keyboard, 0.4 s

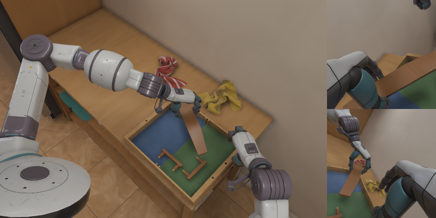R 244 851 440, -3 92 38, -6 -38 92, 50, tips 22 23 153, 29 93 155, 6 94 154. L 95 953 672, 18 98 0, -94 17 -28, 50, tips 21 -23 153, 30 -93 155, 6 -94 154. Base. Camera 1114, -1 81 59, 100 1 0

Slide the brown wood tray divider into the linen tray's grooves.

R> a13 r17 i3 q7 j1 x1 thumb 0 -2 0 index 0 -2 0 middle 0 1 0 L> a3 r7 s6 k1 e10 l6 x15
